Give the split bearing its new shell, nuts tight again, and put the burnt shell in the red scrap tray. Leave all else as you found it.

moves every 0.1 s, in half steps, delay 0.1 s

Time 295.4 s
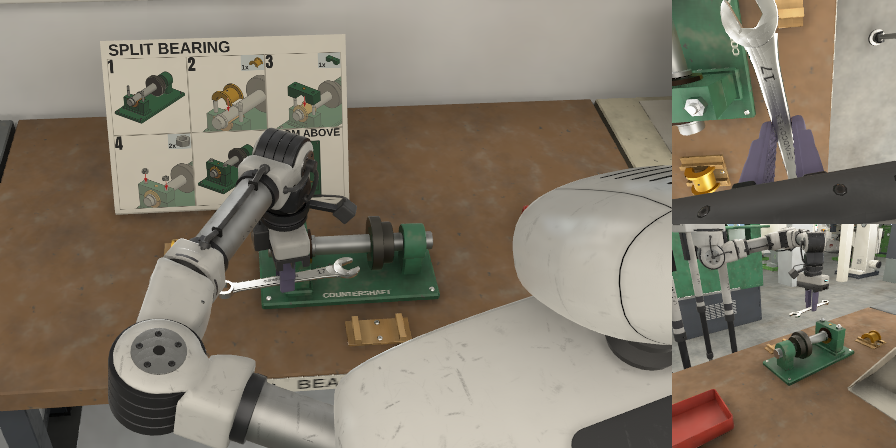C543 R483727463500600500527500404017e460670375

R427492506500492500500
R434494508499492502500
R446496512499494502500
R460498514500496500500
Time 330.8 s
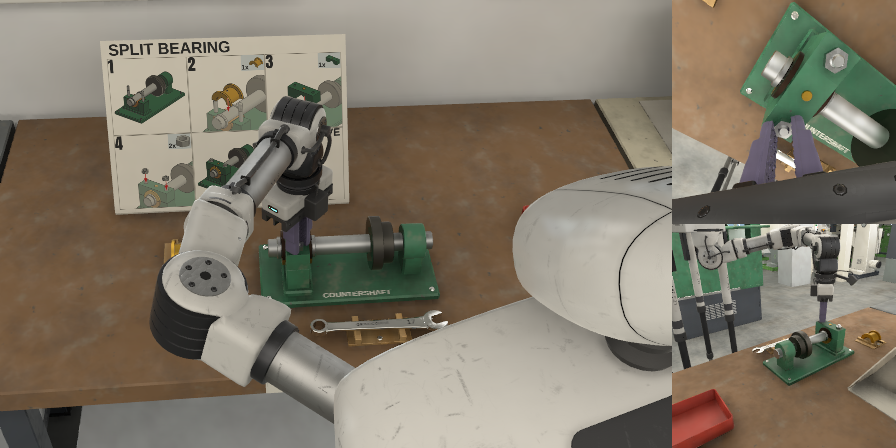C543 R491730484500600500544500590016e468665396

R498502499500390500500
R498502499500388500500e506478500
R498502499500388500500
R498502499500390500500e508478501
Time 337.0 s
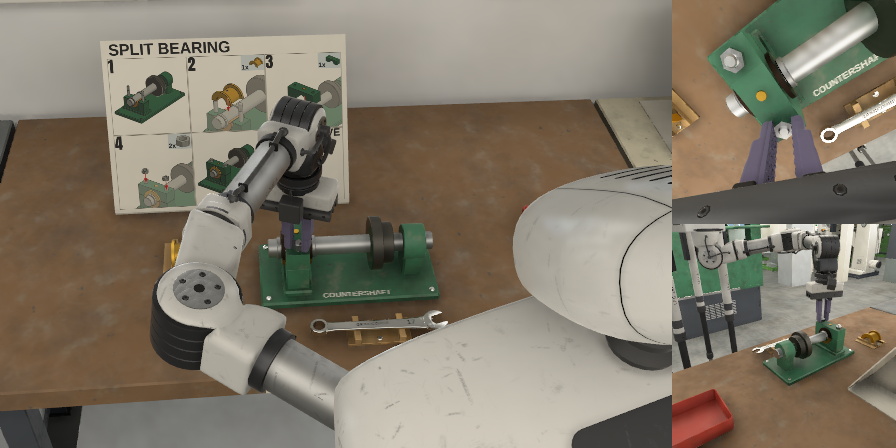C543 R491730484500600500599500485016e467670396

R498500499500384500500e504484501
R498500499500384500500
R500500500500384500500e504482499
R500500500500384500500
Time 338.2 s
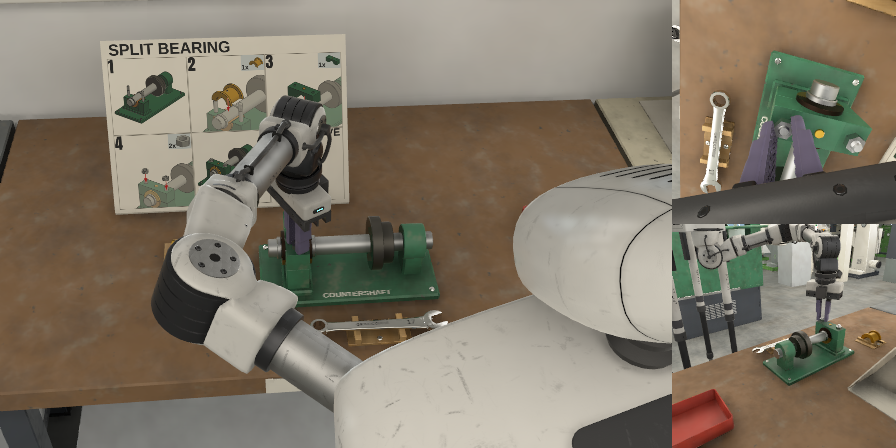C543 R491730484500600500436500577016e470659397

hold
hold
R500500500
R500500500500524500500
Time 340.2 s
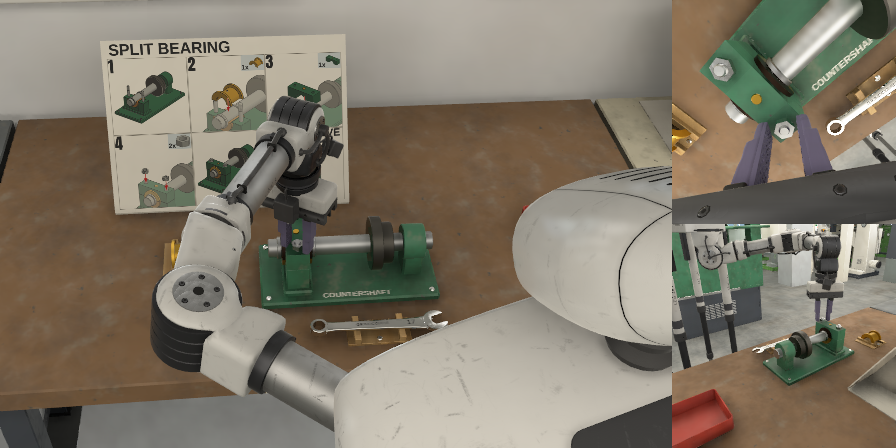C543 R491730484500600500586499450026e467672396

R502498501500616500500e499506502
R500500500500616500500
R500500500502616501500e499506502
R500502500500616500500
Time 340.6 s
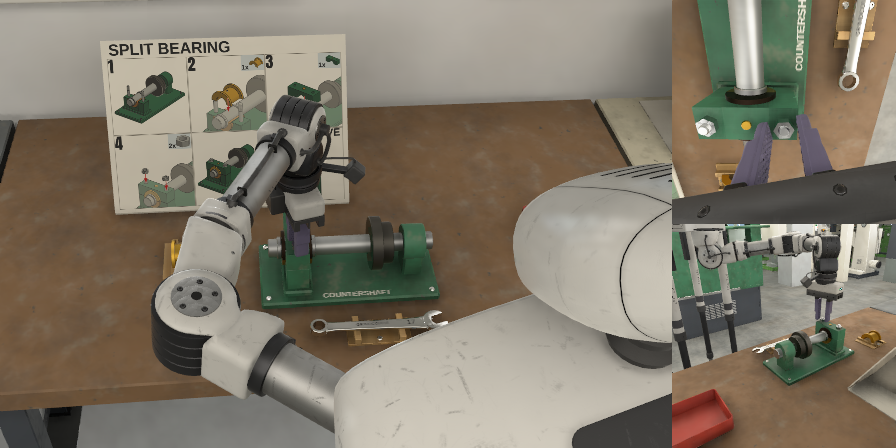C543 R491730484500600500514500401026e467674397

R498500499500616500500e500506500
R500500500500616500500
R500500500500616500500e498506499
R500498500500616500500
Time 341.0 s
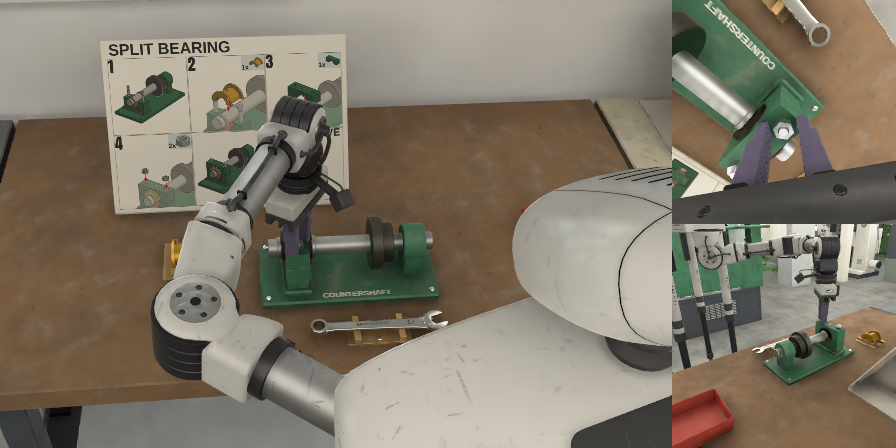C543 R491730484500600500438500421026e466676397

R500500500500616500500e500504500
R500502500500592500500
R499500502500550500500
hold
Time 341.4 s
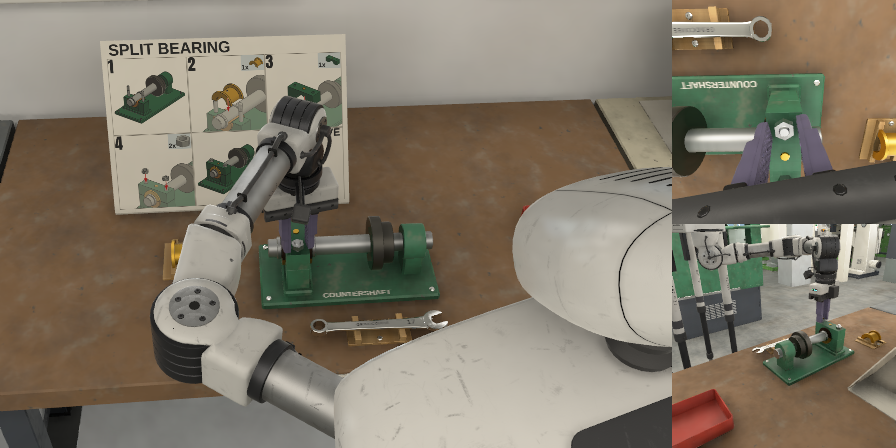C543 R491730484500600500402500480026e466677397

hold
hold
R500500500500500500474
hold
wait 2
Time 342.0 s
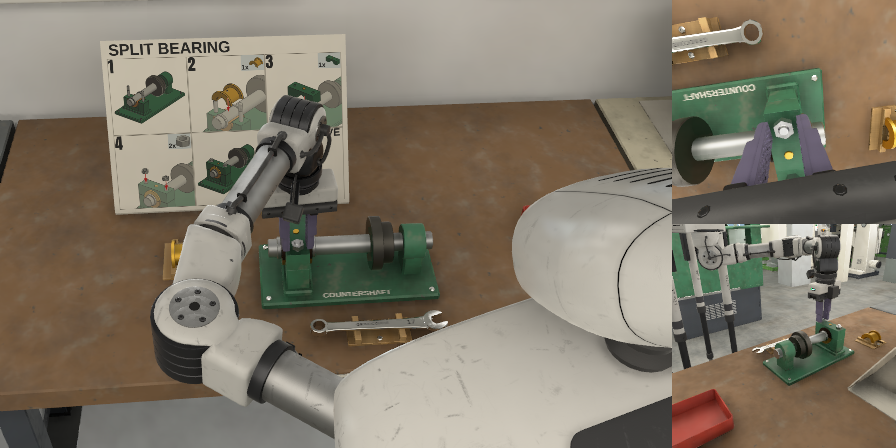C543 R491730484500600500402500482026e466677397

hold
hold
R500500500500476500500
R500500500500432500500e500494500
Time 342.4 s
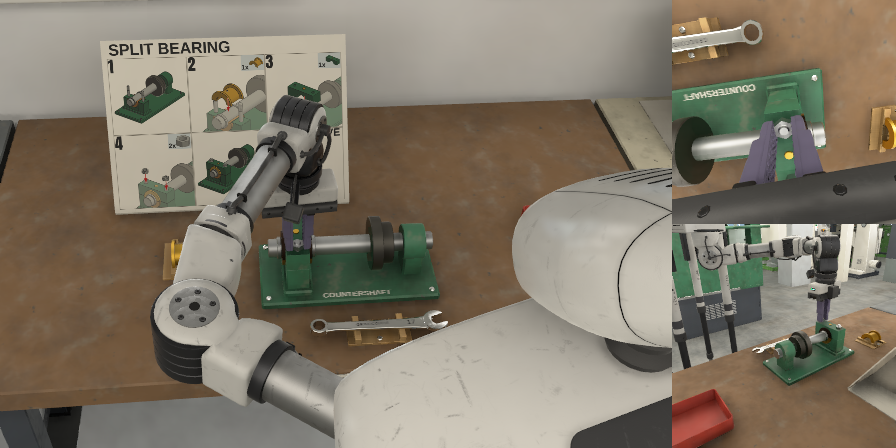C543 R491730484500600500402500482016e466677397

R500500500500398500500
R500500500500386500500e501488498
R500500500500384500500
R500500500500384500500e501488498
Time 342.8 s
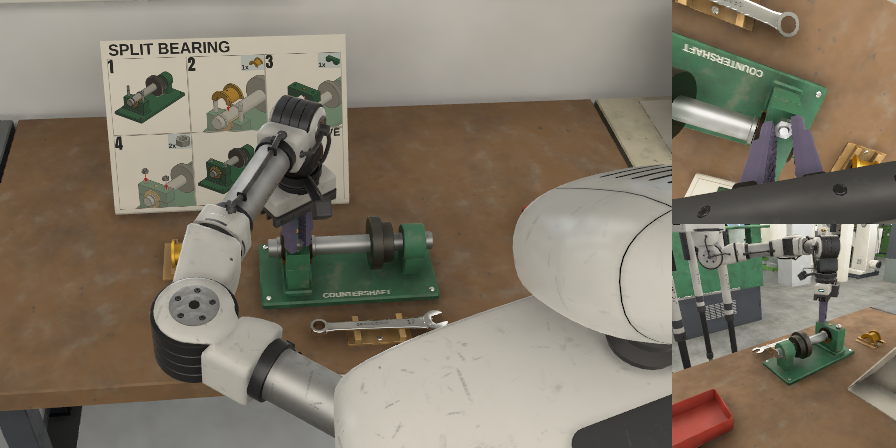C543 R491730484500600500436500424016e467676397

R500500500500384500500
R500500500500384500500e501488498
R500500500500384500500
R500500500500384500500e501488498
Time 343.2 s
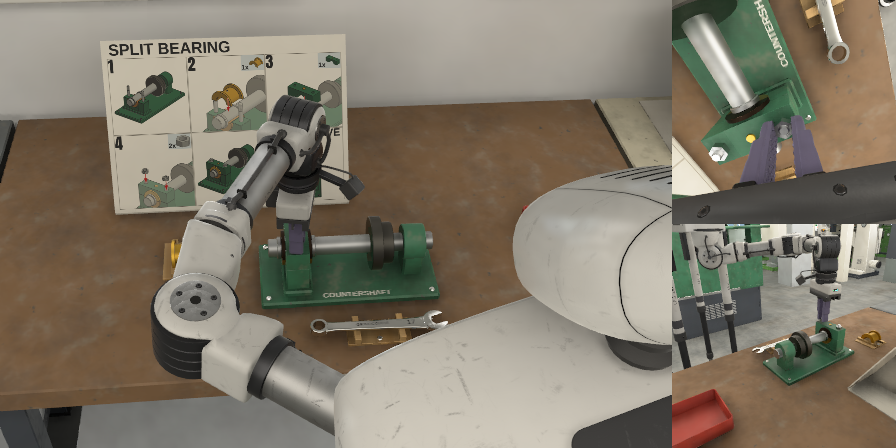C543 R491730484500600500511500401016e467674397

R500500500500384500500
R500500500500384500500e502486501
R500500500500384500500
R500500500500384500500e503484499
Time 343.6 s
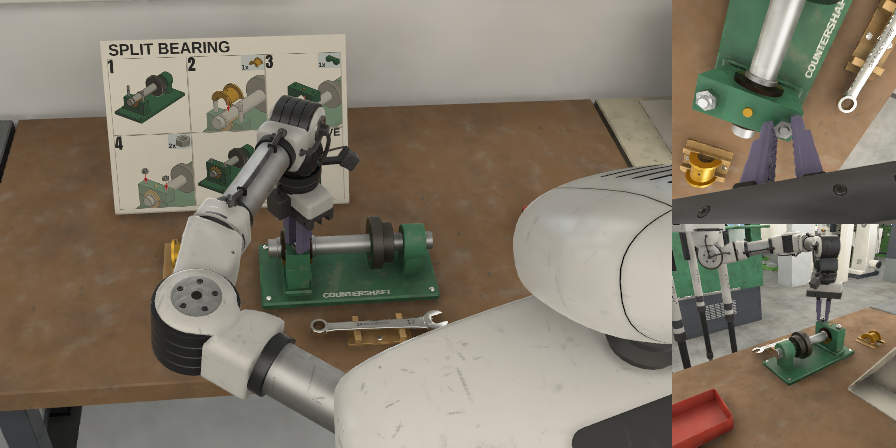C543 R491730484500600500579500439016e467672397

R499500502500384500500
R499500502500382500500e504484501
R499500502500382500500
R499500502500384500500e504482501
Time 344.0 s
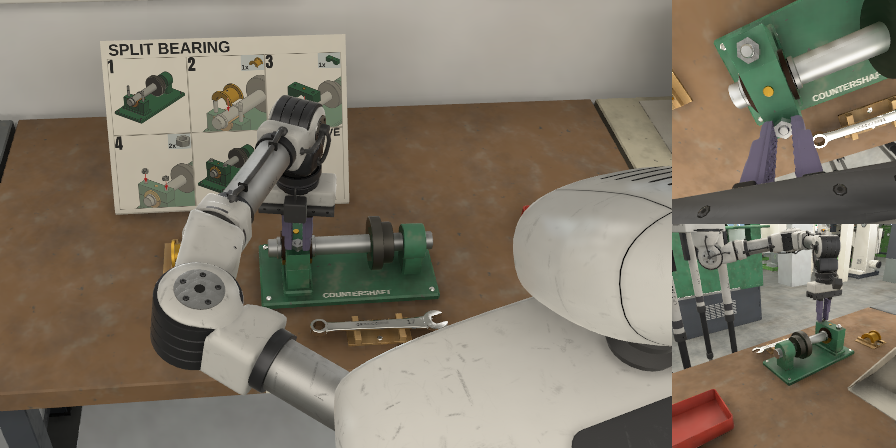C543 R491730484500600500599500515016e467669396

R500500500500384500500
R500500500500384500500e504480499
R500500500500384500500
R498500499500384500500e506480502
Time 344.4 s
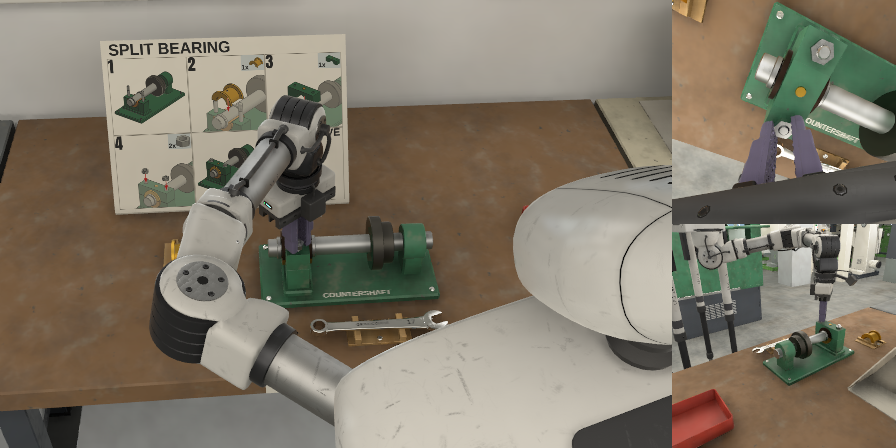C543 R491730484500600500558500582016e468665396

R498500499500384500500
R498500499500384500500e506478502
R500500500500384500500
R500500500500384500500e508476502
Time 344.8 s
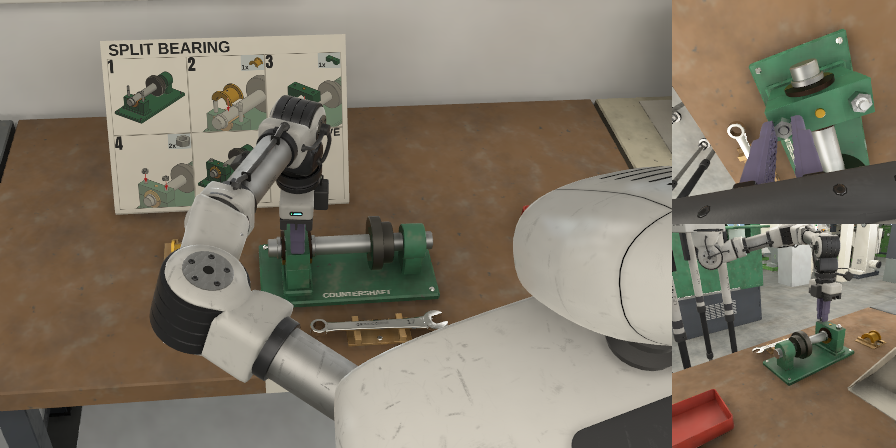C543 R491729484500600500482500598016e469662396

R500500500500408500515
R498500499500450500510
hold
hold
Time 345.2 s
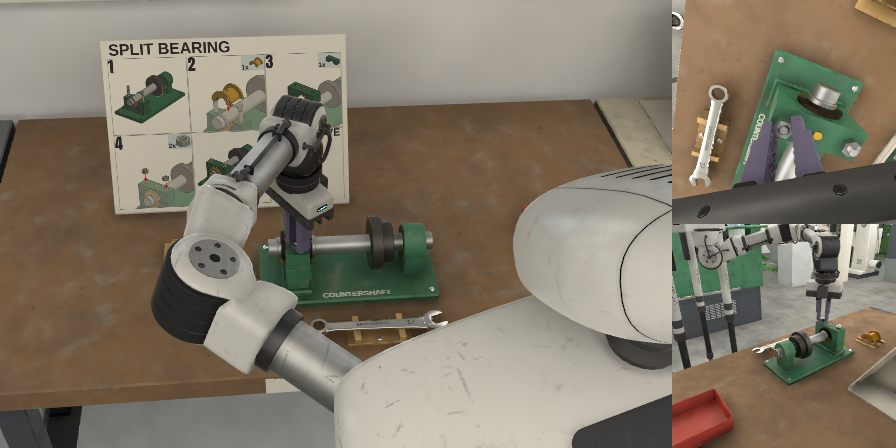C543 R491729484500600500436500576017e470659396

hold
hold
R502500501500524500500
R502500501500566500500e497510501
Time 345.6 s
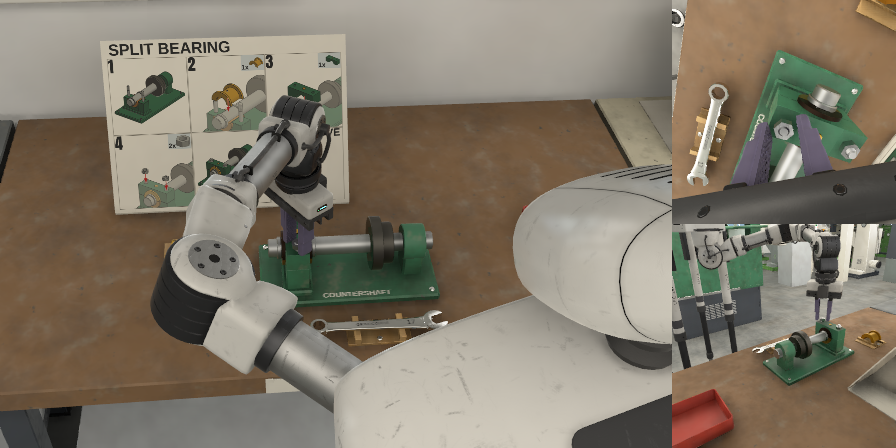C543 R491729484500600500436500576026e470660396

R500500500500602500500
R500500500500614500500e496518501
R500502500500616500500
R499500502500616500500e497516503
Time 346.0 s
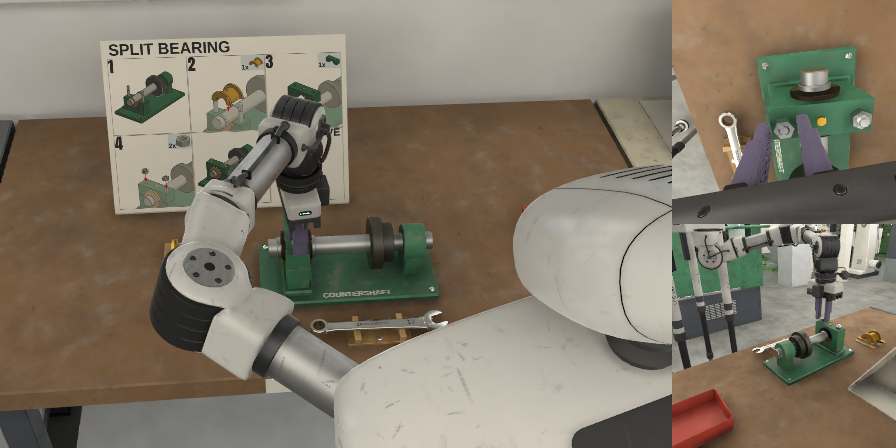C543 R491729484500600500488500599026e469663396

R498500499500616500500
R500500500500616500500e497516501
R501502498500616500500
R500502500499616502500e497514501
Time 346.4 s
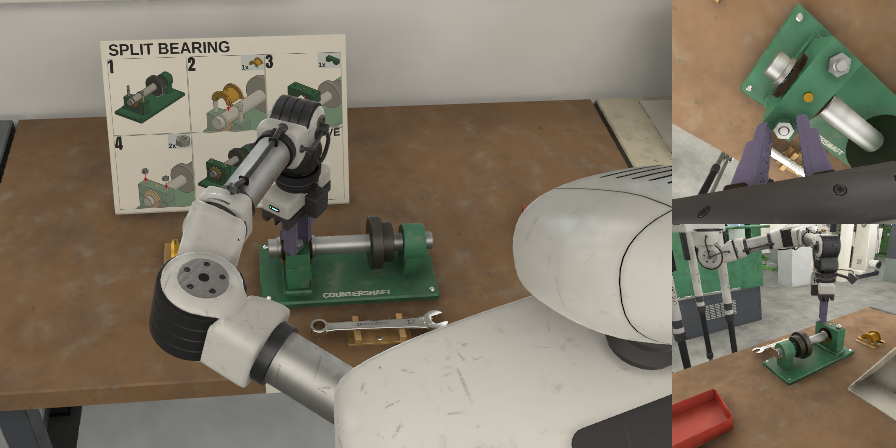C543 R491729484501600500563499578026e468666396

R500500500499616502500
R500498500500616500500e497510501
R500500500500616500500
R498500499500616500500e498510499
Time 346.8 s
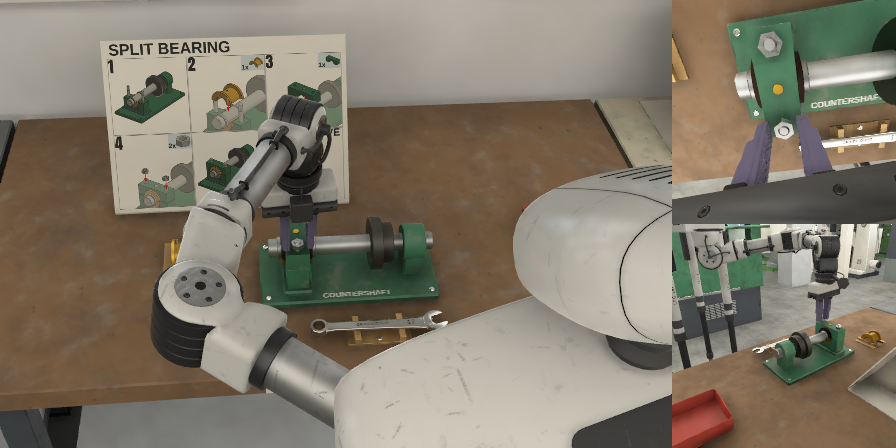C543 R491729484500600500600500498026e467670397

R500502500500618500500
R500500500500616500500e498510499
R500500500500616500500
R500500500500616500500e500506500
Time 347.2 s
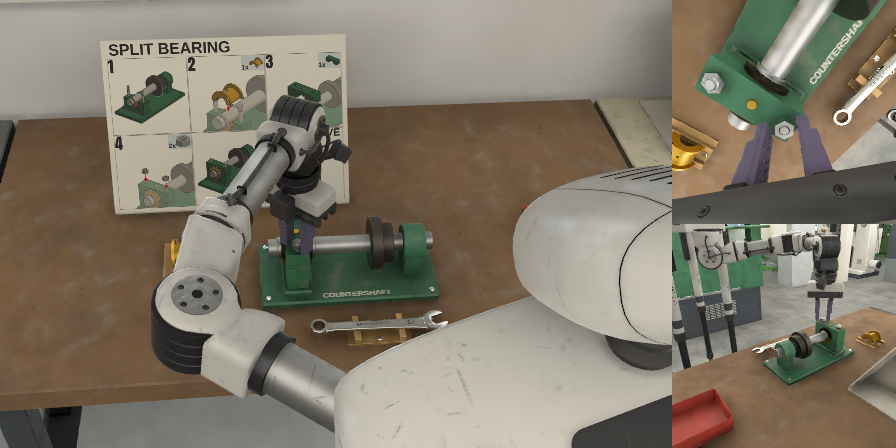C543 R491729484500600500568500427026e467673397

R500500500500616500500
R500500500500616500500e499508502
R500498500500616500500
R500500500500616500500e498506499
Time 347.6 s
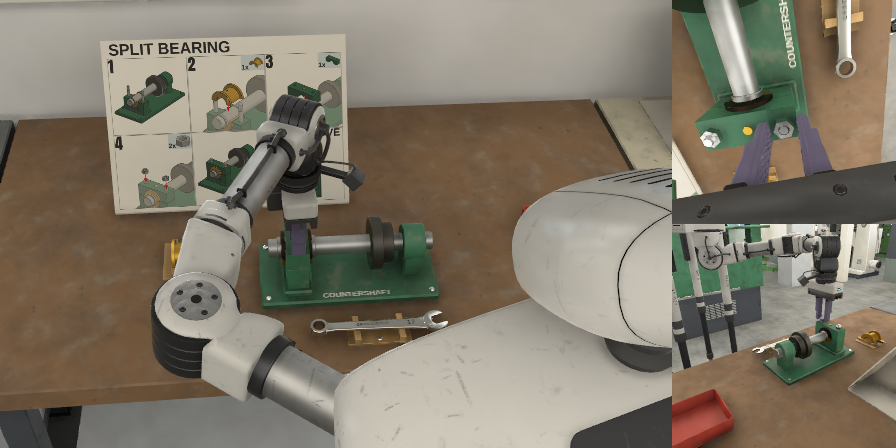C543 R491729484500600500504500400026e467674397

R500502500500616500500
R500500500500616500500e498506499
R500500500500616500500
R501498498500616500500e499504497
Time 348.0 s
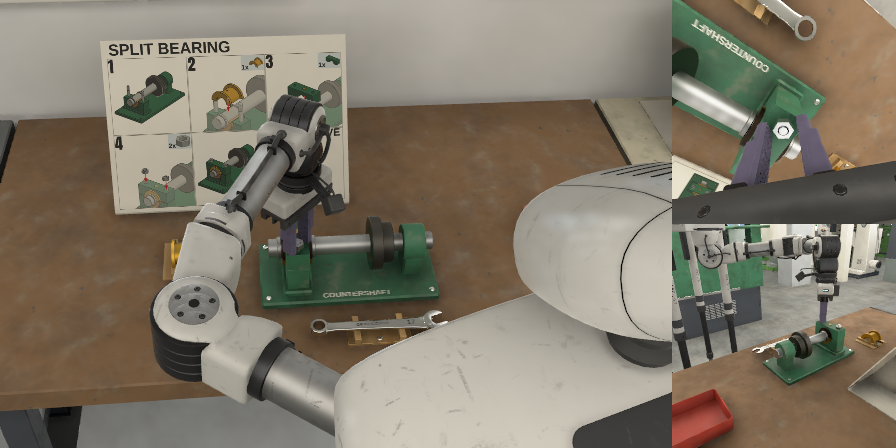C543 R491729484500600500424500435026e466677397

R501500498500592500500
R500500500500550500500
hold
hold
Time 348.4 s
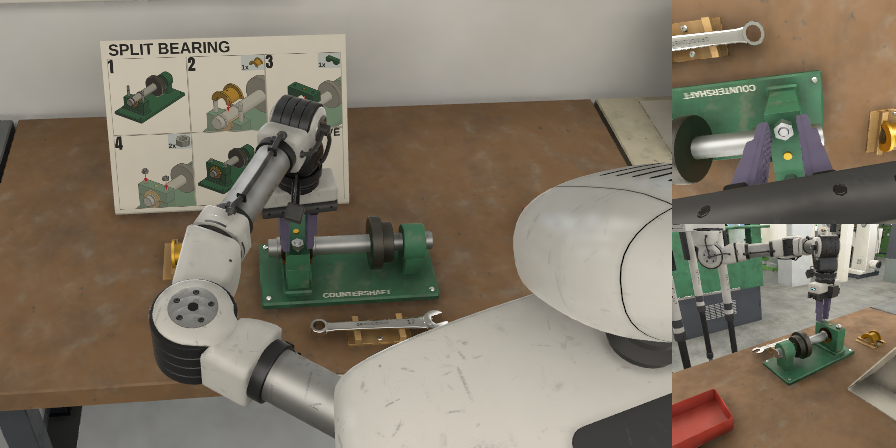C543 R491729483500600500402500481026e466677397

hold
R500500500500500500474
hold
hold
hold
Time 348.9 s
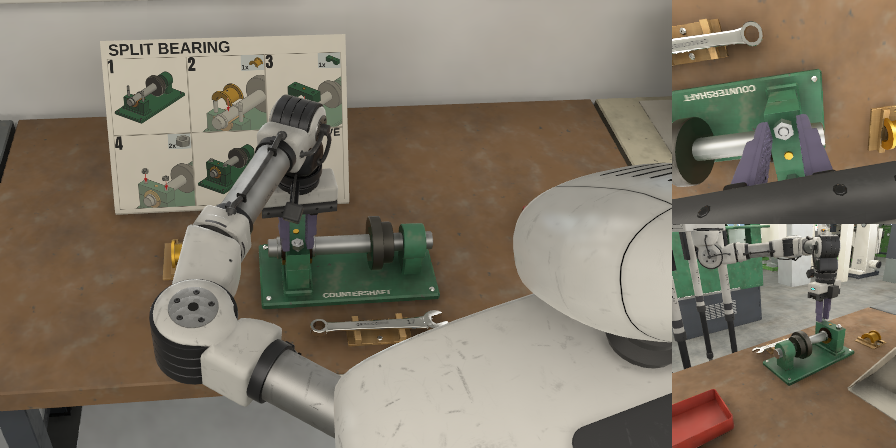C543 R491729483500600500402500482018e466677397

hold
hold
R500500500500476500500
R500500500500432500500e501492498
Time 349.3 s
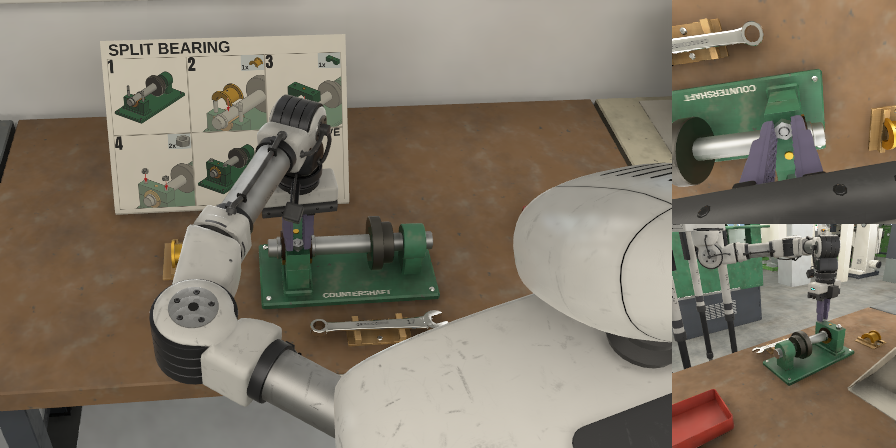C543 R491729484500600500403500477016e466677397

R500500500500398500500
R497500501500386500500e501490498
R497500501500384500500
R497500501500384500500e501488498
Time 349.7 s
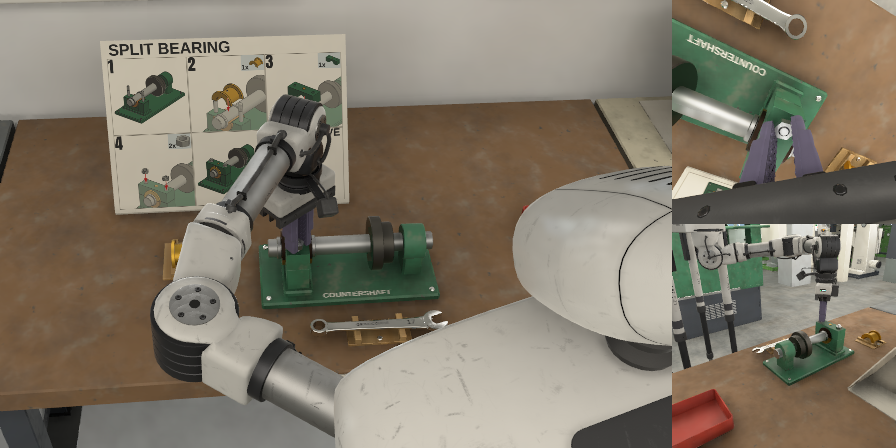C543 R492729484500600500444500417016e466676397

R497498501500384500500
R497498501499384502500e501486498
R497498501499384502500
R498500499499384502500e501486498
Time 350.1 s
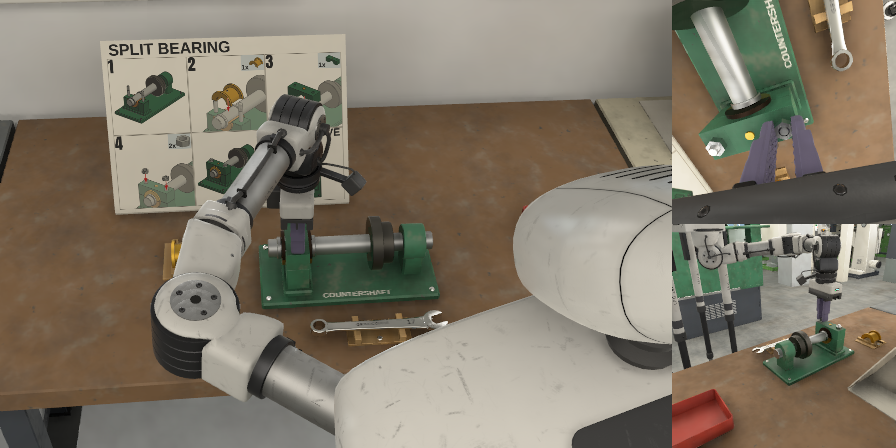C543 R492729484500600500510500401016e467675397

R498500499500384500500
R498500499500382500500e503484499
R498500499499382502500
R498500499499384502500e504484501
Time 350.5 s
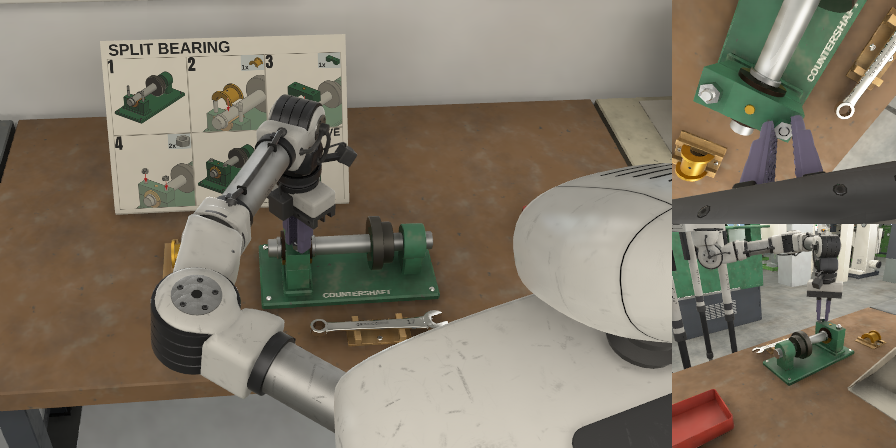C543 R491729484500600500579500439016e467672397

R498498499500384500500
R498498499500384500500e503484499
R501498498500384500500
R501500498500384500500e504480499
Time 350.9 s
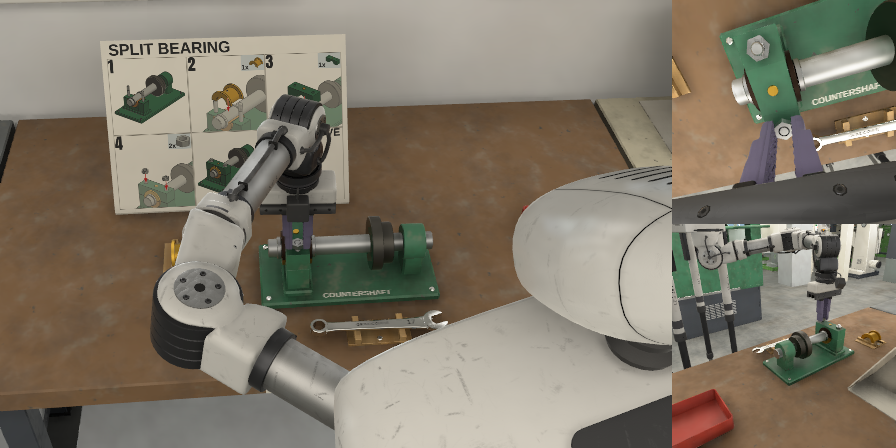C543 R491729484500600500599500515016e467670396

R501498498498384499500
R501498498498384499500e504480501
R501498498500384500500
R500498500500384500500e504478499
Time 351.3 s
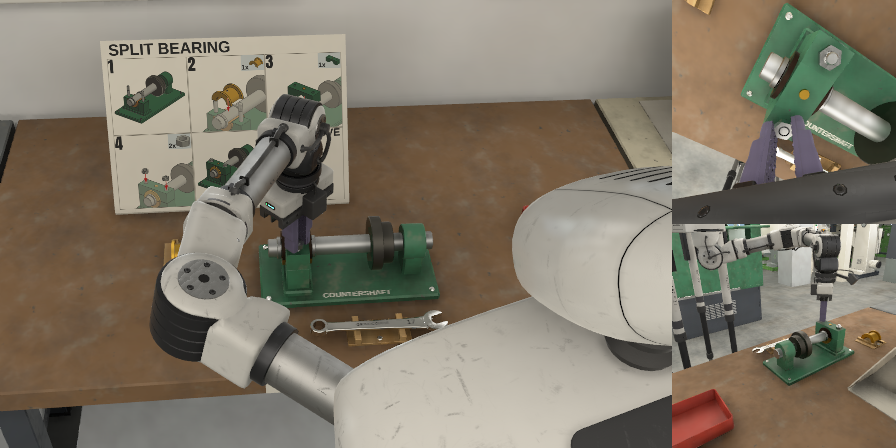C543 R491729484500600500549500587016e468665396

R500498500500384500500
R500498500500384500500e506478500
R501500498500384500500
R501502498500384500500e506478500
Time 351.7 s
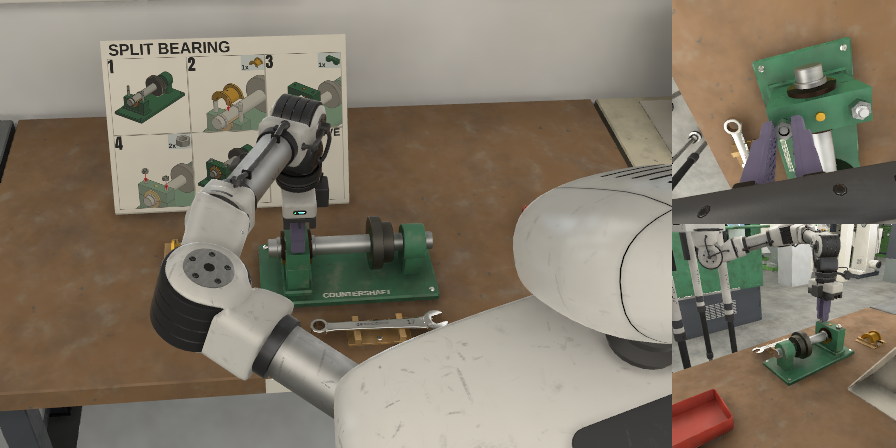C543 R491729484500600500472500596016e469662396

R502500501500408500515
R500500500500450500510
hold
hold
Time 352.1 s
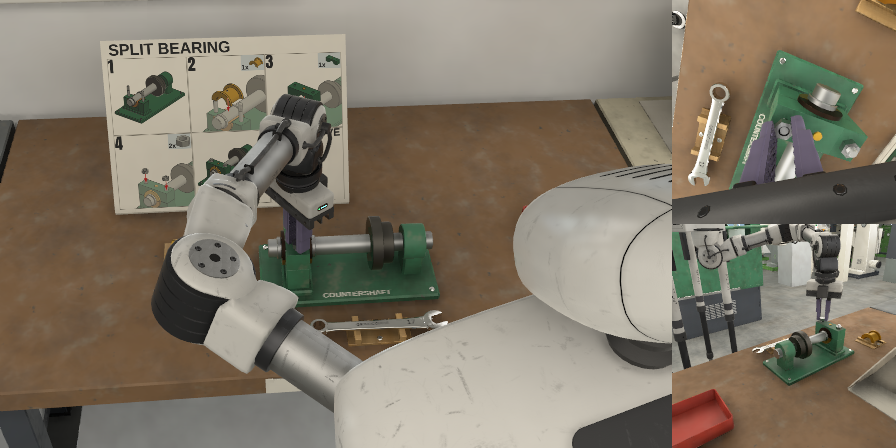C543 R491729483500600500435500576030e470660397

hold
hold
hold
R500500500500500500505
hold
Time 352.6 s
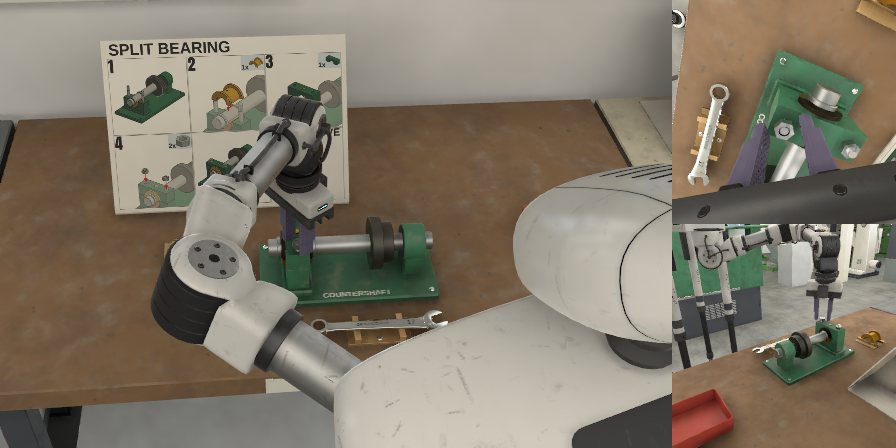C543 R491729483500600500435500576028e470660396

hold
R500500500500524500500
R500500500500568500500e496510499
R500500500500602500500
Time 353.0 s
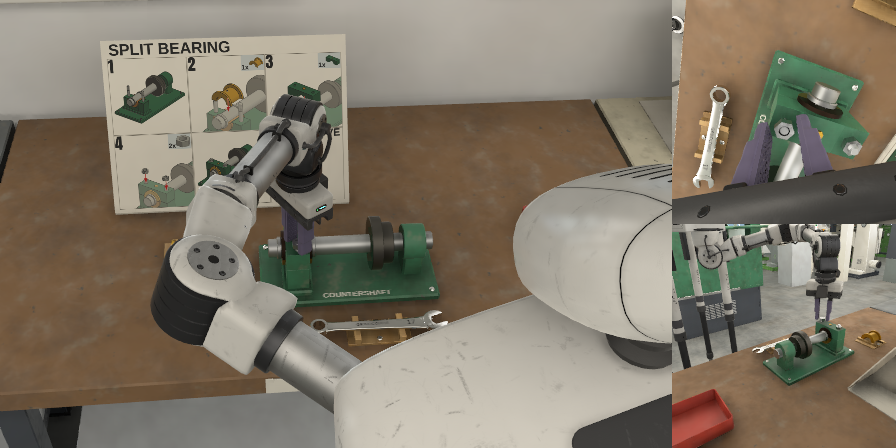C543 R491729484500600500451500587026e469661396

R500500500500614500500e496518499
R500500500500616500500
R499500502500616500500e496516501
R500500500500616500500
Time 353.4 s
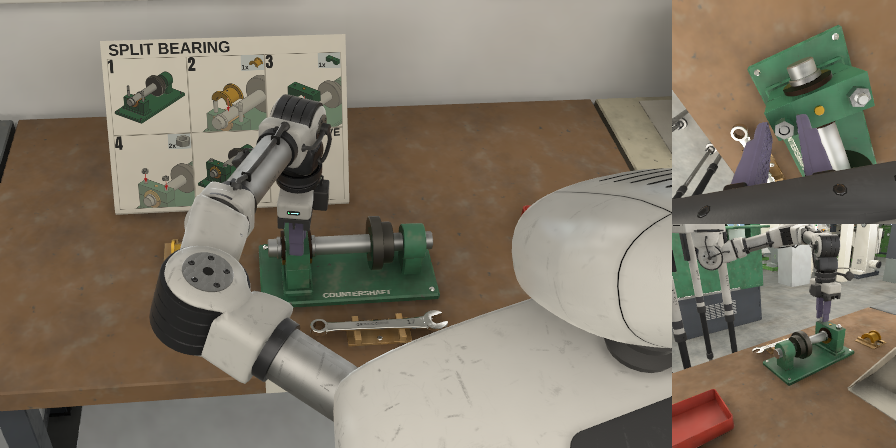C543 R491729484500600500518500598026e469664396

R500500500500616500500e497514503
R500502500500616500500
R500500500500616500500e497514501
R500500500500616500500
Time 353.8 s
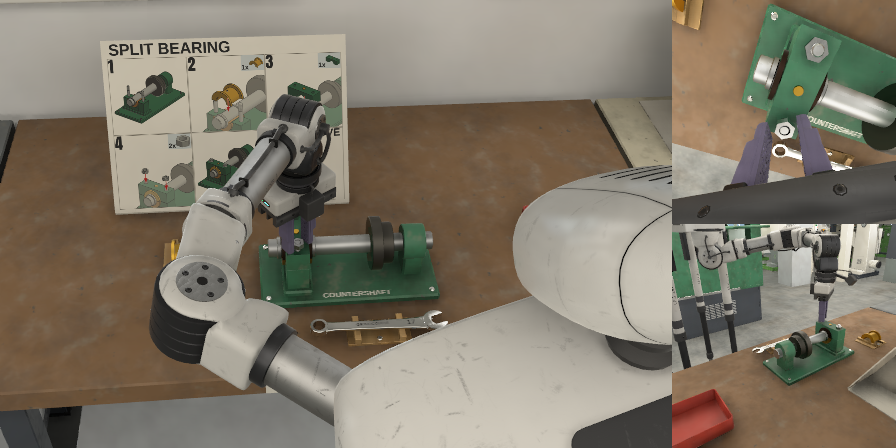C543 R491729484501600500589499546026e467668396

R500500500499616502500e499512502
R500500500499616502500
R500498500500616500500e499510502
R498500499500616500500
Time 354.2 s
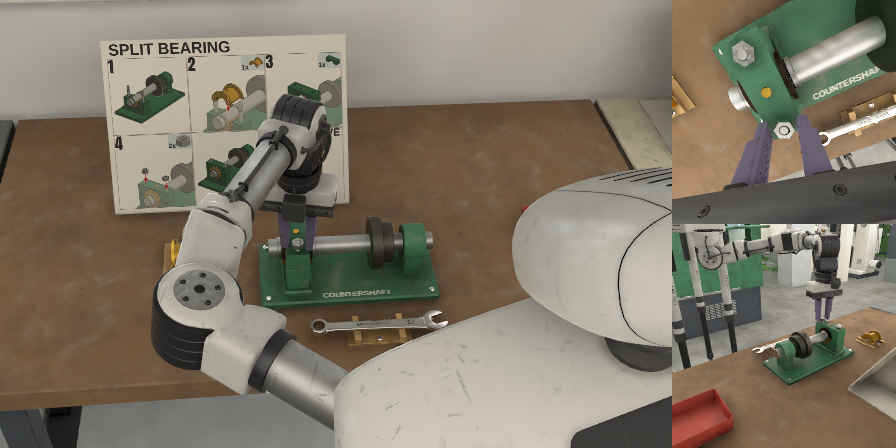C543 R491729484500600500595500468026e467671397

R498502499500616500500e497510501
R500502500500616500500
R502498501500616500500e499506502
R502500501500616500500
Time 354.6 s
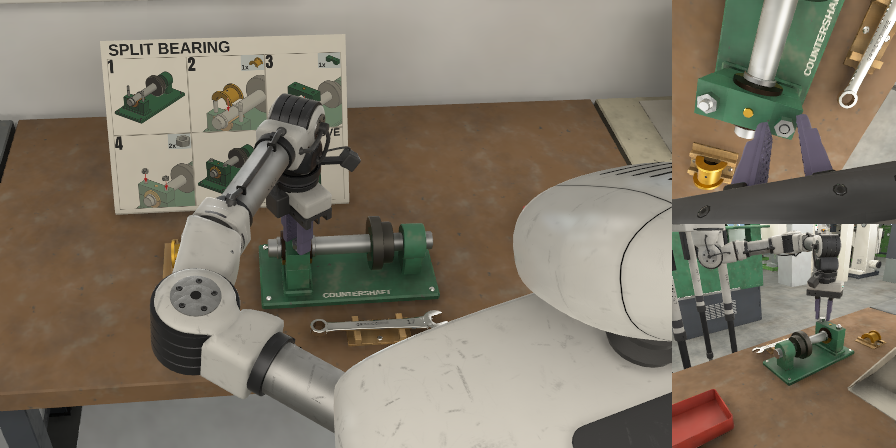C543 R491729484500600500543500410026e467673397

R500500500500616500500e500506500
R500502500500616500500
R500500500500616500500e500506500
R500498500500616500500
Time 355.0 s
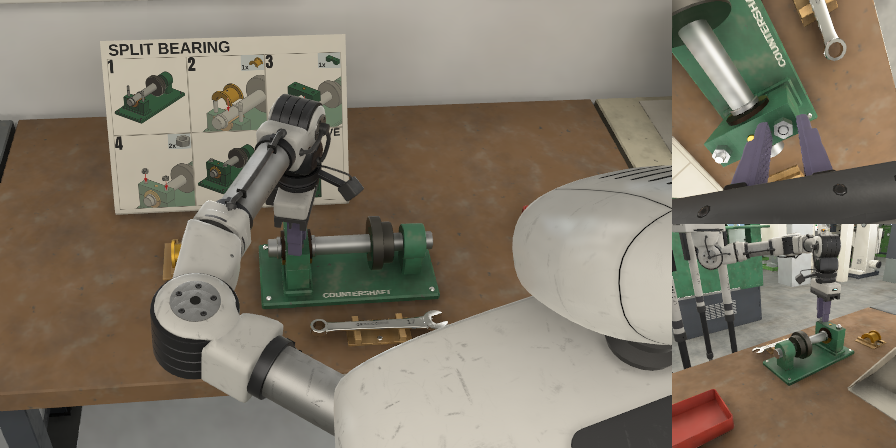C543 R491729484500600500474500403026e467675397

R498500499500616500500e498506499
R500500500500616500500
R500502500500616500500e500504500
R502502501500592500500
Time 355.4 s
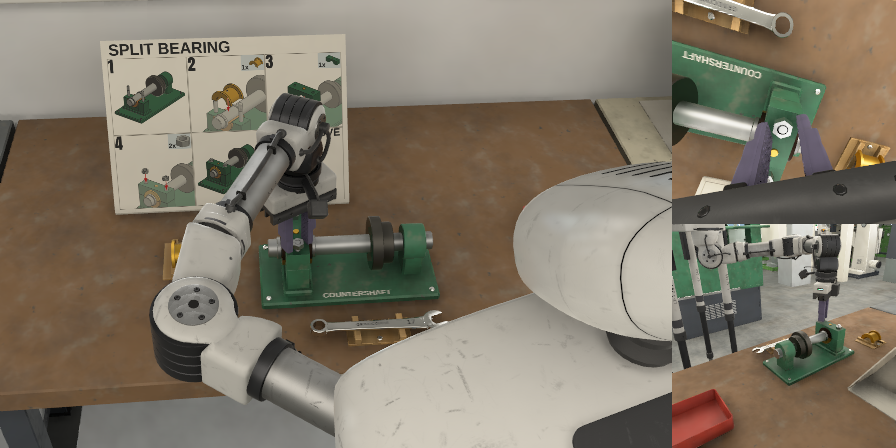C543 R491729484500600500413500452026e466676397

R499500502500550500500
hold
hold
hold
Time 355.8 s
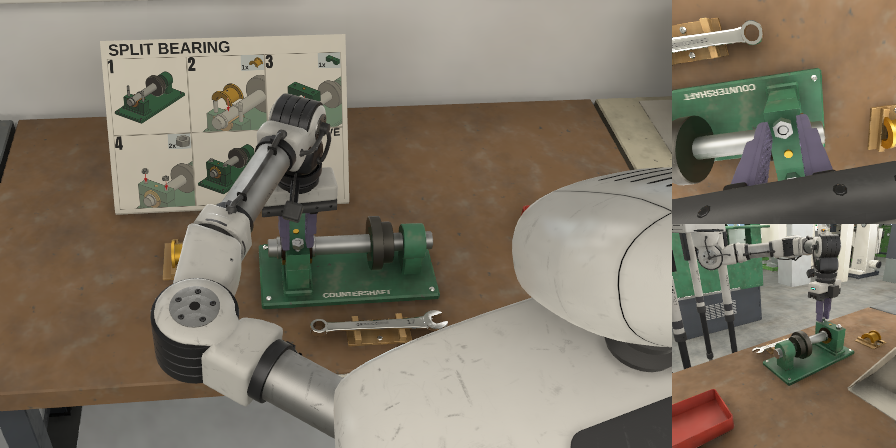C543 R491729484500600500402500482026e467677397

R500500500500500500474
hold
hold
hold
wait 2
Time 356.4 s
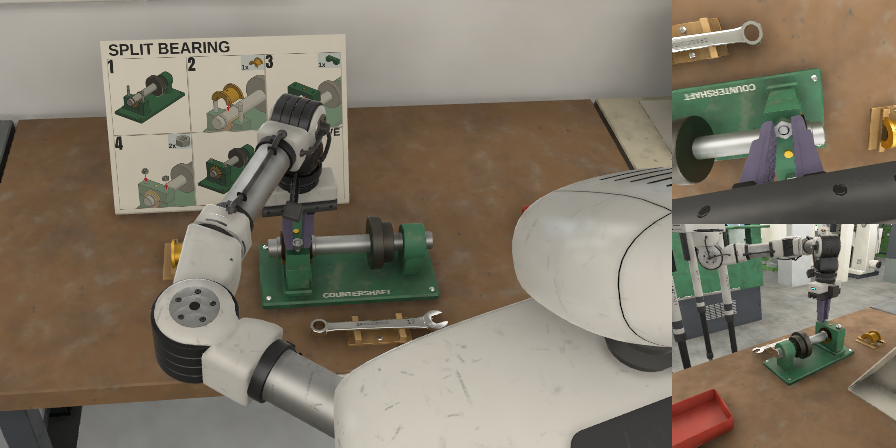C543 R491729484500600500402500482017e467677397

R500498500500476500500
R500498500500432500500e499494497
R500500500500398500500
R500500500500386500500e501490498
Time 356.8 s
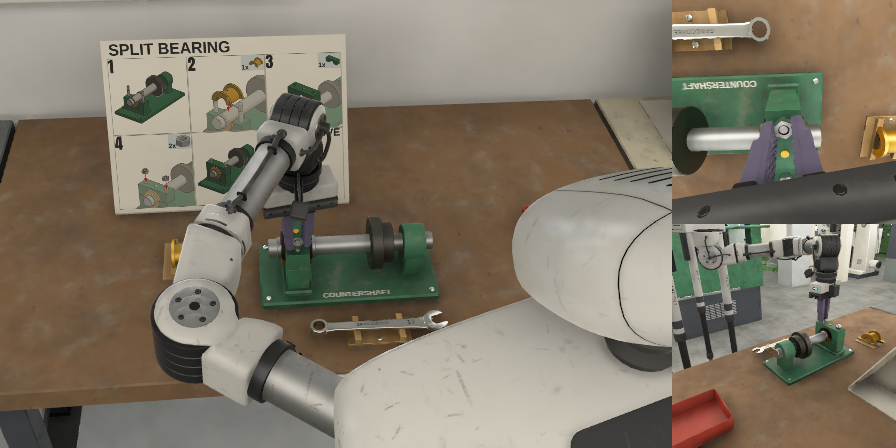C543 R491729484500600500411500454016e466676397

R500502500500384500500
R500498500500384500500e501488498
R501498498500384500500
R501498498500384500500e501486498
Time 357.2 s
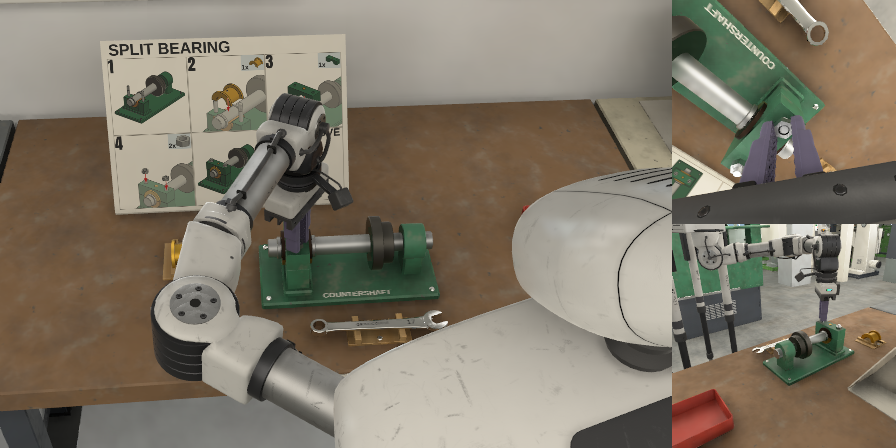C543 R491729484500600500462500408016e467676397

R500500500500384500500
R500500500500384500500e502486501
R500500500500384500500
R500500500500384500500e502486501
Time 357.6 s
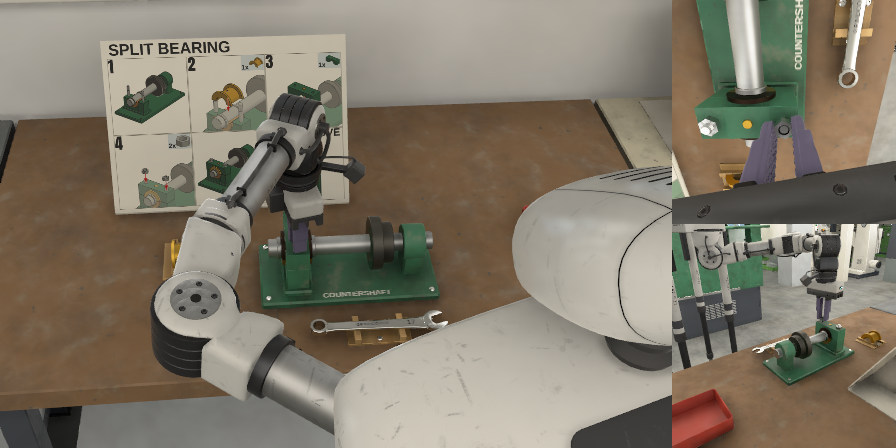C543 R491729484500600500549500413016e467673397

R500500500500384500500
R500500500500384500500e502484501
R500500500500384500500
R500500500500384500500e503484499
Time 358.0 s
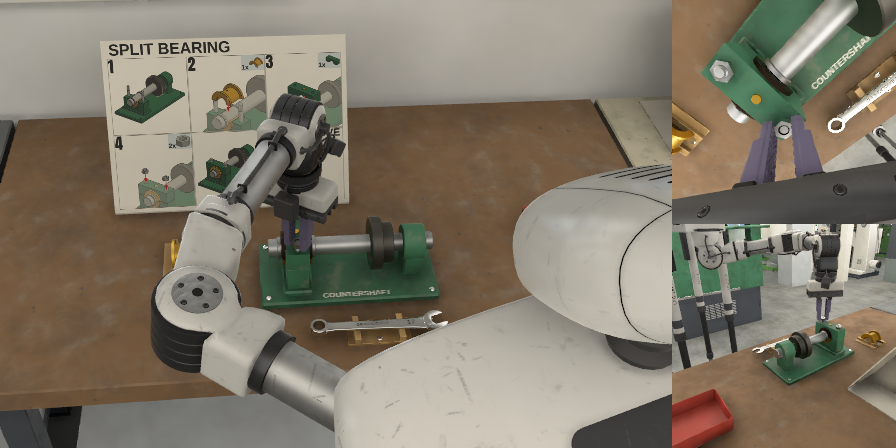C543 R491729484500600500594500465016e467671396

R500500500500384500500
R500500500500384500500e504484499
R500498500500384500500
R500500500500384500500e504482499
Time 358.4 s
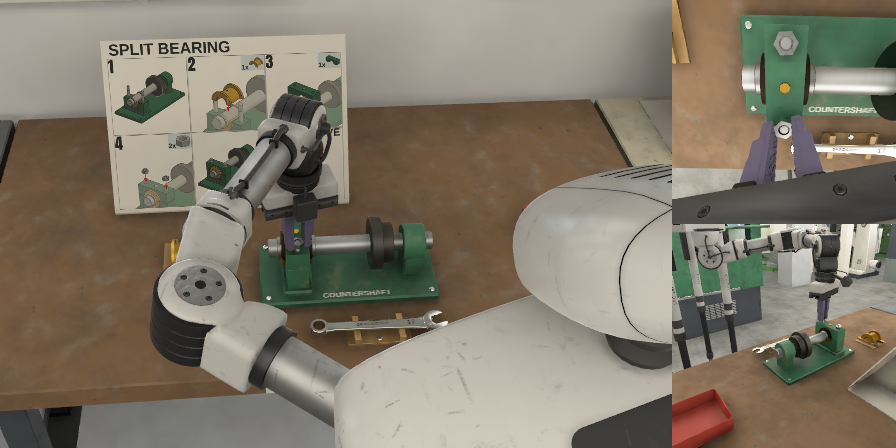C543 R491729484500600500585500552016e468668396

R500498500500384500500
R500500500500384500500e504480499
R500500500500384500500
R500500500500384500500e504478499
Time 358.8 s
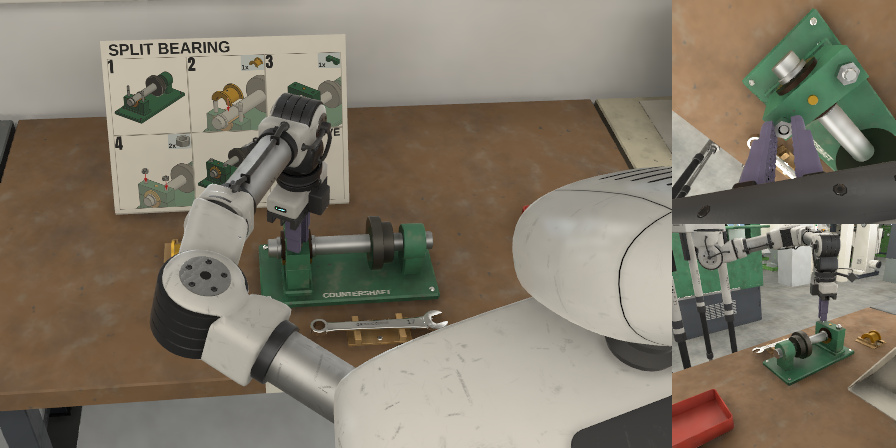C543 R491729484500600500531500595016e468665397

R500500500500384500500
R500500500500384500500e507476498
R500500500500408500515
R500498500500450500510
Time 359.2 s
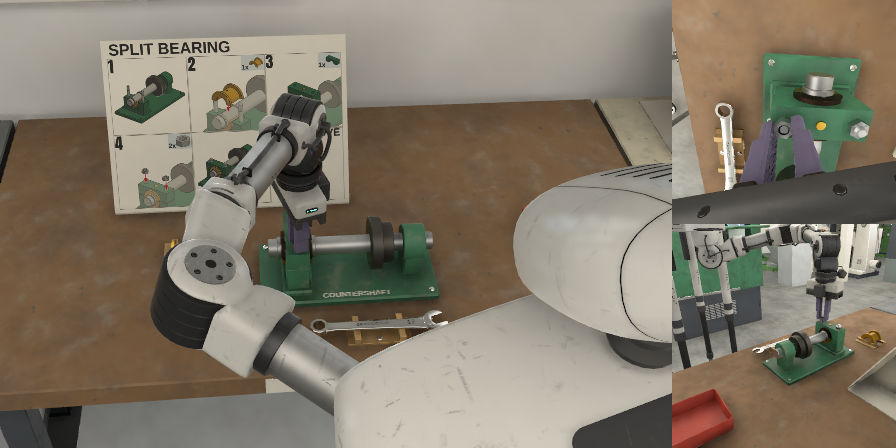C543 R491729484500600500445500584016e470660397

hold
hold
hold
hold
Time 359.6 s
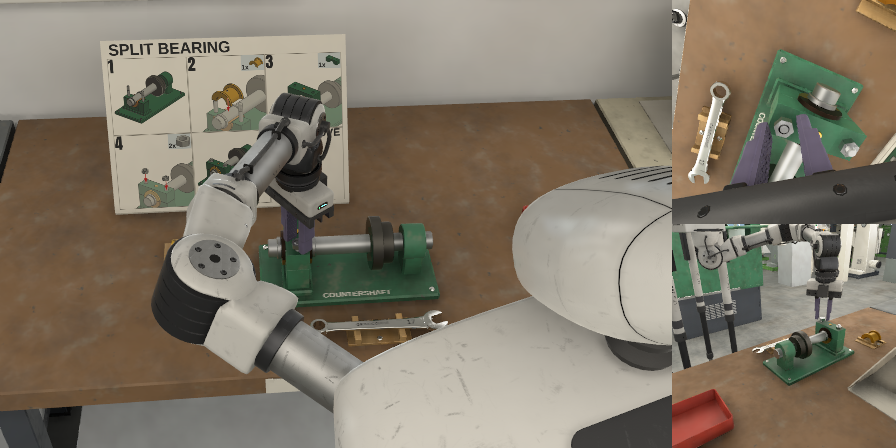C543 R491729484500600500435500576026e470660397

R500500500500524500500
R500500500500566500500e496510499
R500502500500602500500
R500502500500614500500e494518498
